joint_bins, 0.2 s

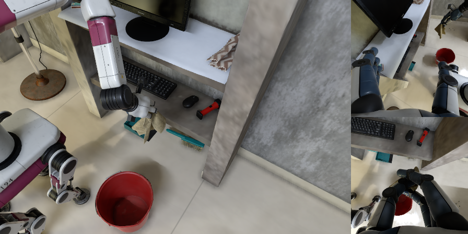R joints 106 9 -42 118 -43 71 108, 438 -490 358, 58 0 -81, 20 -97 15, 0, tips 0 5 141, 23 -16 138, 0 17 152, -23 -16 138. L joints 142 58 51 139 75 24 -71, 475 78 666, 43 -68 -59, -90 -37 -23, 126, tips 0 76 145, 23 -74 147, 0 -74 147, -23 -74 147. Torso joints 180. Camera -19 -874 1083, 53 31 -79, 54 -84 3

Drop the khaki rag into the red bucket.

105 137 141 127 147 142 109 1 128 128 128 128 128 128 128 128 128 128 128 128 128 128 128 128 128 128 128 255 128 128 128 128 128 128 128 128 128 128 128 128 128
